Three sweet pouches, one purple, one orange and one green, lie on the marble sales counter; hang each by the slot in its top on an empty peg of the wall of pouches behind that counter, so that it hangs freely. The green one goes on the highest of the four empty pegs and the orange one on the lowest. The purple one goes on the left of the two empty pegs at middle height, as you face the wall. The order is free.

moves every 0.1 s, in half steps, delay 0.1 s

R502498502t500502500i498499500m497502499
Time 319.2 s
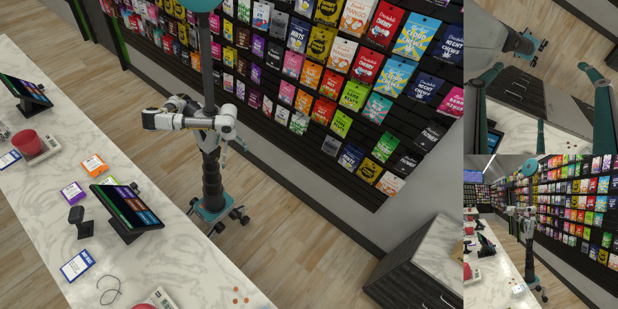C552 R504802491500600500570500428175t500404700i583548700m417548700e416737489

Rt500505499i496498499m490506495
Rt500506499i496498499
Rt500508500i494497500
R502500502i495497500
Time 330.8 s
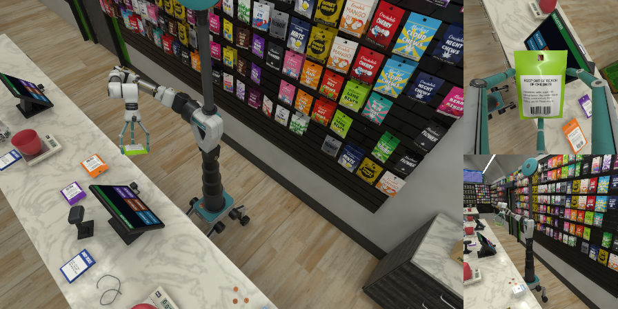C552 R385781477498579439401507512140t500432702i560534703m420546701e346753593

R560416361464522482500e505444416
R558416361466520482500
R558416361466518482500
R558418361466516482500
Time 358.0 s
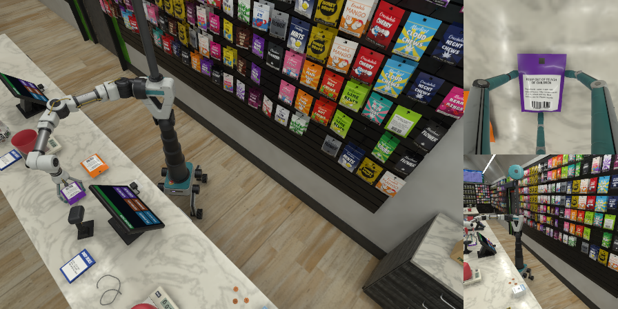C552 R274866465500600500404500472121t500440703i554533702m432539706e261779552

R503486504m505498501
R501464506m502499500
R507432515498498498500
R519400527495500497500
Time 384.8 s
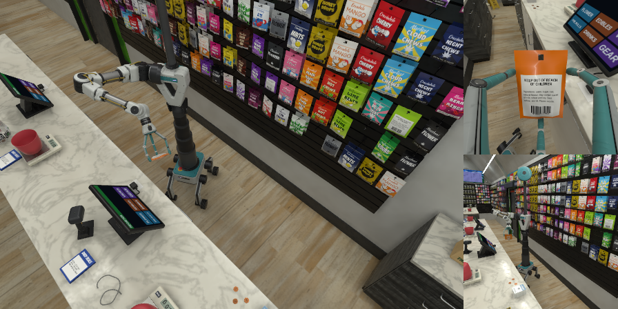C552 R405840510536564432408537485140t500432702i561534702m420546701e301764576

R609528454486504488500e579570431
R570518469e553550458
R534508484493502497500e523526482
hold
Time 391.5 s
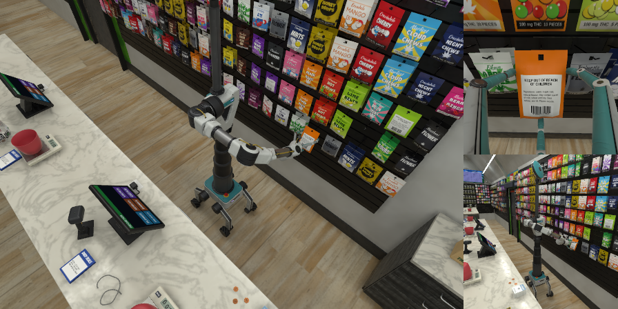C552 R637858567565531569552547429140t500432702i561534702m420547701e528784476

hold
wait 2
R506504511
R514508520
R521512527
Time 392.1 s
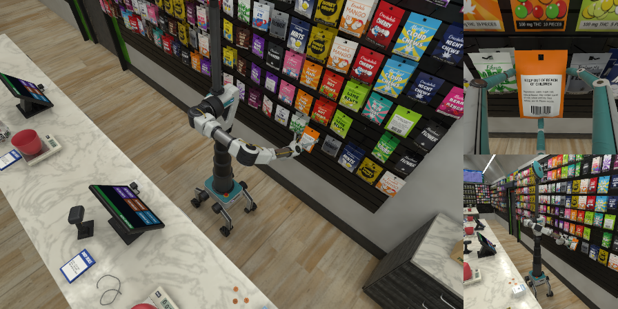C552 R637858568566531569552548429140t500432702i561534702m420547701e529785476

R523514528
R523514528502500500500
R524516530504500497500
R526516532509500492500
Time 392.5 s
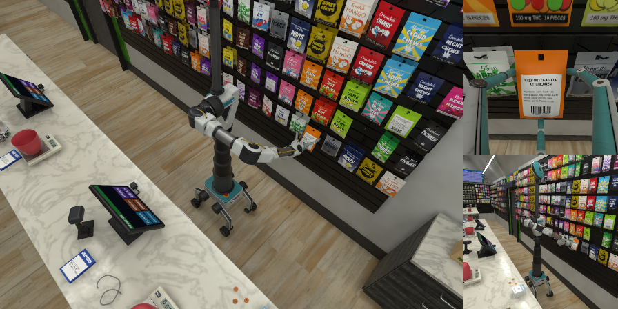C552 R641861573565530570553548430140t500432702i561534702m420547701e533788481

R528520533512500488500
R531520535517500483500e507594527
R530516533521502480500e503596530
R521510525516502485500e500574522
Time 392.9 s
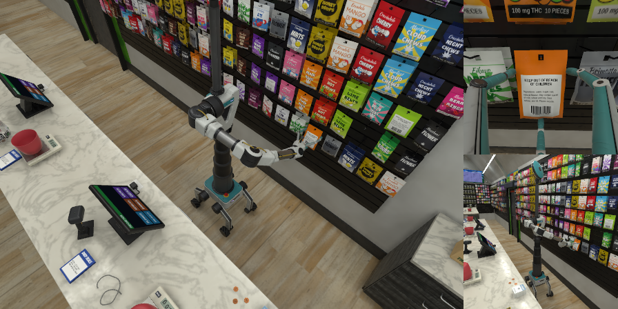C552 R647863578567518572557549434140t500432702i561534702m420547701e534802485

R511504514508502490500e498544513
hold
hold
hold
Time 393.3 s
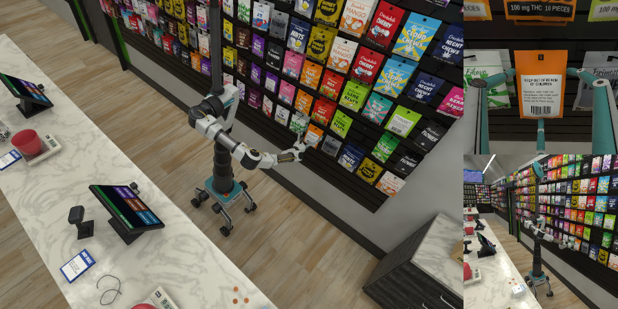C552 R648864580568512572559549436140t500432702i561534702m420547701e534807486

hold
Rt500497500i505503499m493504497
Ri506503499
Ri507504499m493504497
Rt500495500m494504497
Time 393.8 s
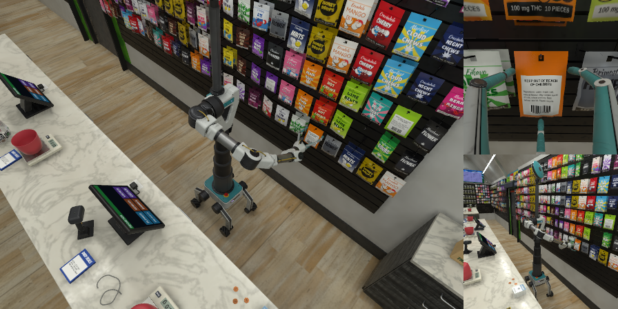C552 R648864580568512572559550436152t500430702i566537701m413550699e534807486

Rt500494500i503502500m495503498
Rt500492499i503503500m495503498
Rt500492498i504503499m497501498
Rt500494498i504503499
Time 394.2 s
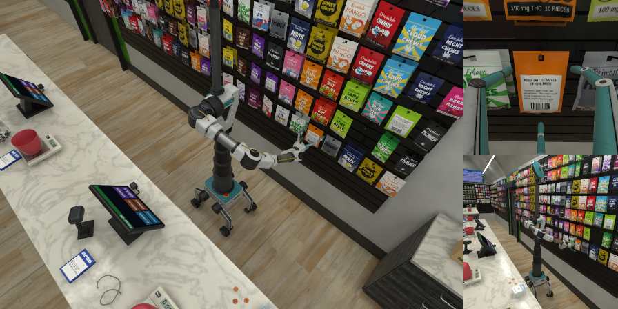C552 R648864580568512572558550436166t500420701i571541700m407554696e534807486

Rt500495499
Rt500497499
hold
hold
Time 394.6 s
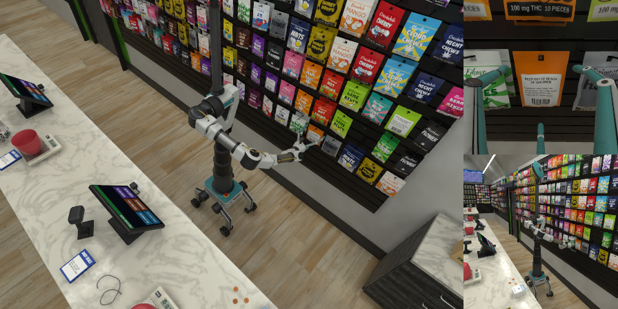C552 R648864580568512572558550436172t500415699i573542700m407554695e534807486

hold
hold
R499498504
hold
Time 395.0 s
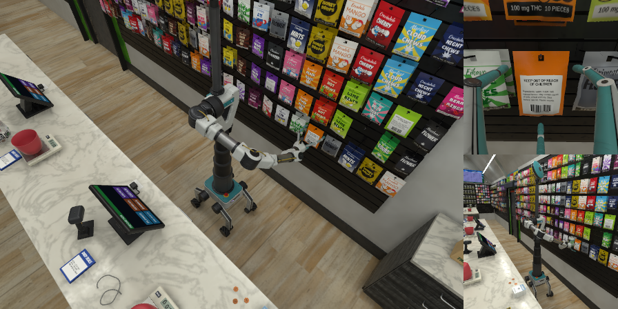C552 R648864580568512572558550436172t500415699i573542700m407554695e534807486

hold
R499500504
hold
hold
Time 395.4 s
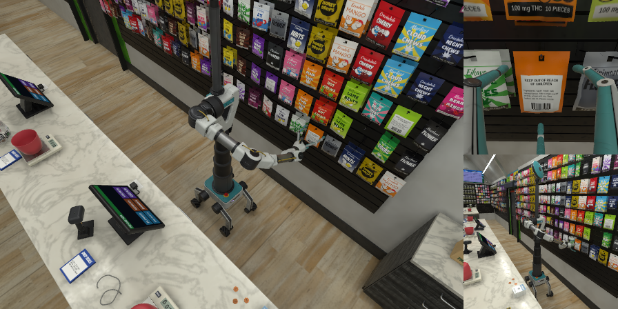C552 R648864580568512572558550436172t500415699i573542700m407554695e534808486

hold
hold
hold
R480498481
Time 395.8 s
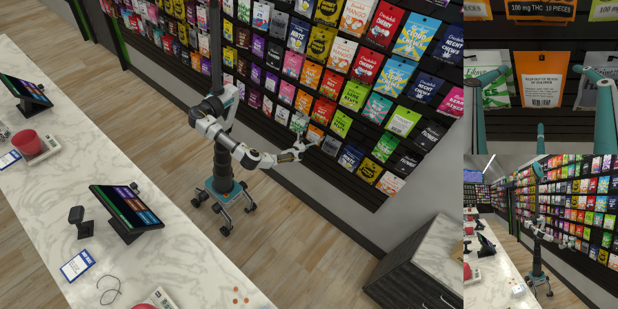C552 R648864580568512572558550436172t500415699i573542700m407554695e534808486

R460498458
R437490430495500505500
R422482417490498510500
R415468412484498515500
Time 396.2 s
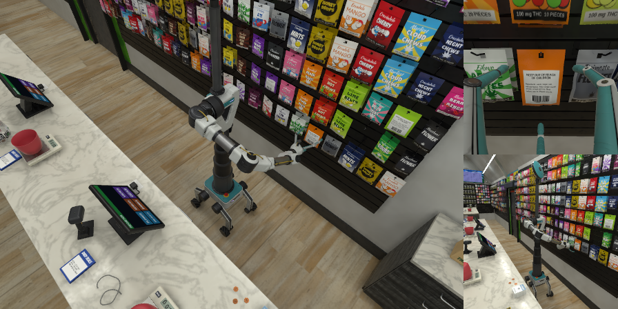C552 R639863570568516571557549434172t500415699i573542700m407554695e527803477

R416462416483498517500
R426460428484498515500
R443466441488498512500
R465478466
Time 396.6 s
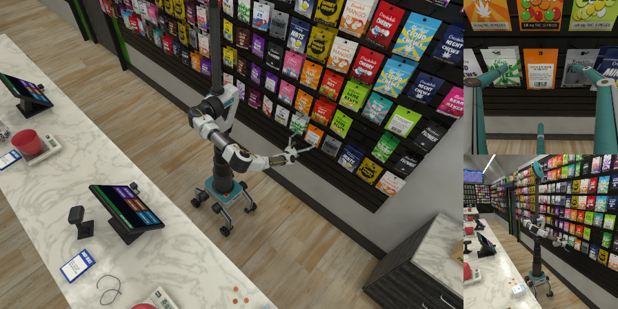C552 R626858557566528570553548430172t500415699i573542700m407554695e518784467

R485488484
hold
hold
hold
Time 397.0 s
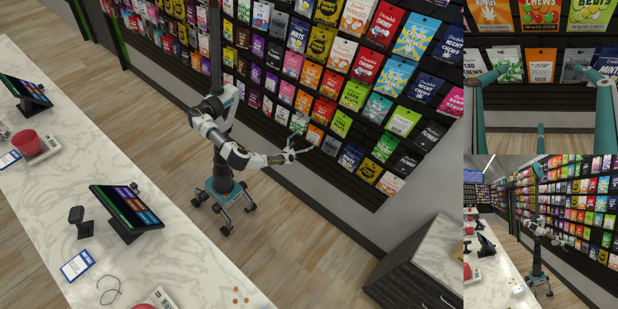C552 R624856554565529570553548430172t500415699i573542700m407554695e517780466

hold
hold
hold
hold
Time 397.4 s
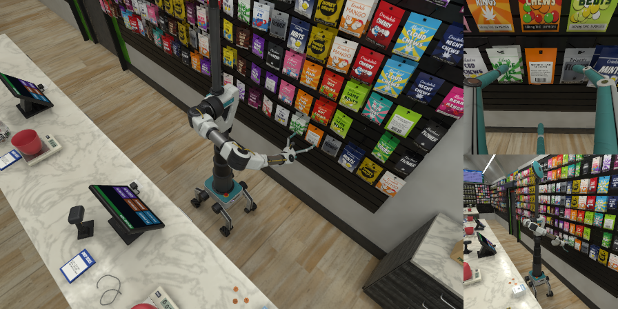C552 R624856554565529570553548430172t500415699i573542700m407554695e517780466

hold
hold
hold
hold
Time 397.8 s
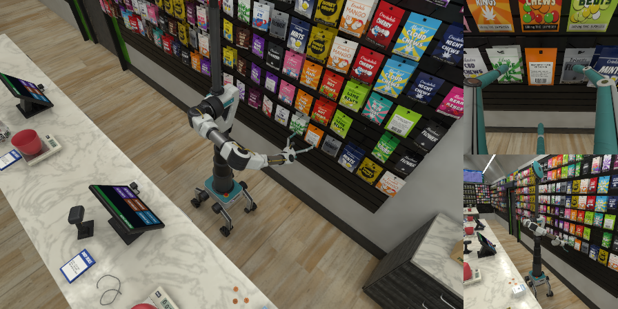C552 R624856554565529570553548430172t500415699i573542700m407554695e517780466

hold
hold
hold
hold
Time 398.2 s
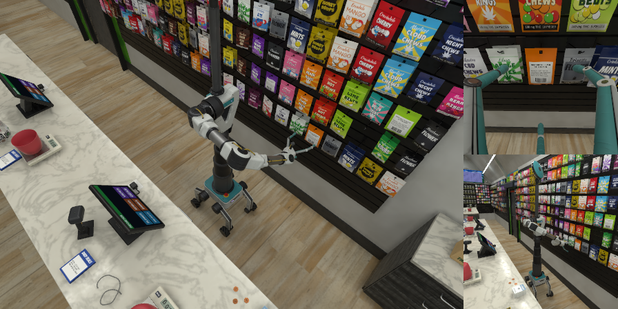C552 R624856554565529570553548430172t500415699i573542700m407554695e517780466

hold
hold
hold
hold
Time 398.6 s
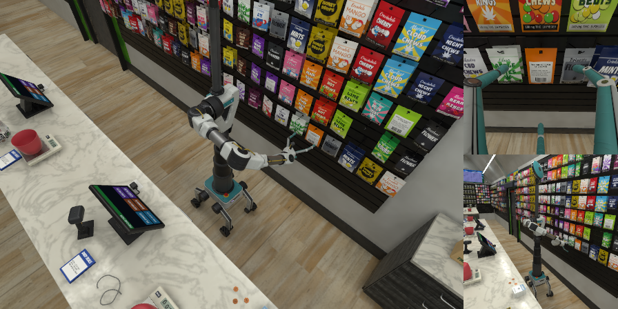C552 R624856554565529570553548430172t500415699i573542700m407554695e517780466

hold
hold
hold
hold
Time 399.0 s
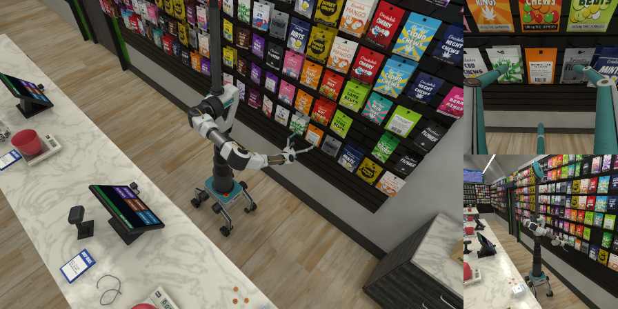C552 R624856554565529570553548430172t500415699i573542700m407554695e517780466

hold
hold
hold
hold
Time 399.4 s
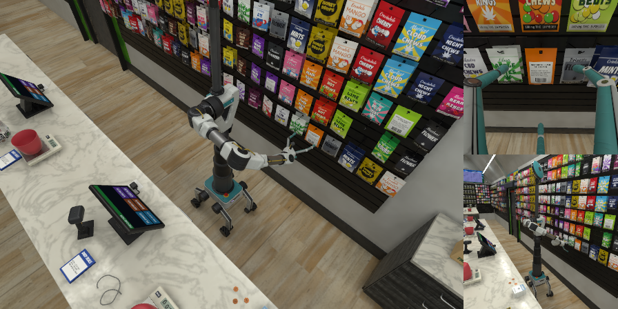C552 R624856554565529570553548430172t500415699i573542700m407554695e517780466

hold
hold
hold
hold
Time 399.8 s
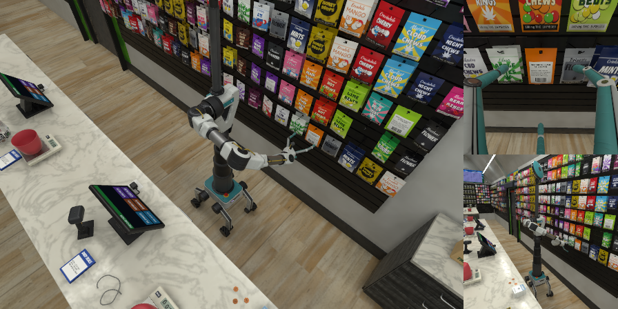C552 R624856554565529570553548430172t500415699i573542700m407554695e517780466

done
